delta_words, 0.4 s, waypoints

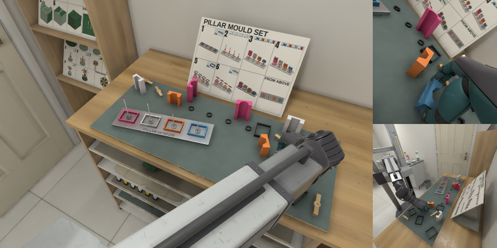R 295 665 454, 0 100 1, 6 -1 100, 51, tips 15 13 122, 23 79 123, 7 79 123, -8 30 75, -17 31 67. Base. Camera 710, -2 74 67, 100 3 0

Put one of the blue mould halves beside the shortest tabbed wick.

R right 1 up 4 close 15t501518497i499489499m499488498r500498494l502499494 B500500500
